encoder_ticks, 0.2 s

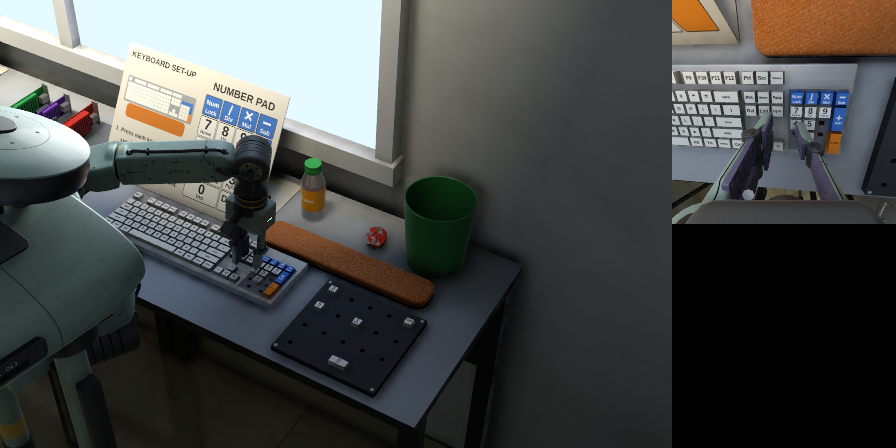R joints -69 95 83 119 -96 -98 -61, 637 87 857, -2 8 -100, 17 -98 -9, 28. Torso joints 618. Base. Camera -333 -977 2169, 57 50 -65, 66 -75 1
1264,3127,2988,3402,960,928,1360,28,618,0,0,2048

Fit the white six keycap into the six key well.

1280,3129,2986,3402,957,926,1344,28,618,0,0,2048
